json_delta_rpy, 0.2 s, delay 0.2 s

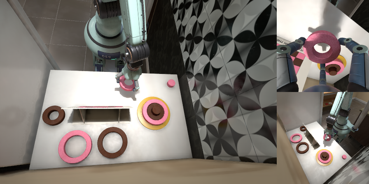R 312 116 113, 0 -1 -100, 0 100 -1, 94, tips 0 -58 147, 47 26 147, -46 26 147. Base. Camera 663 33 792, -39 17 -91, 5 98 17

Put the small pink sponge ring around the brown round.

{"arm": {"position": {"x": 13.3, "y": 33.6, "z": 2.4}, "grip": 0.56}}
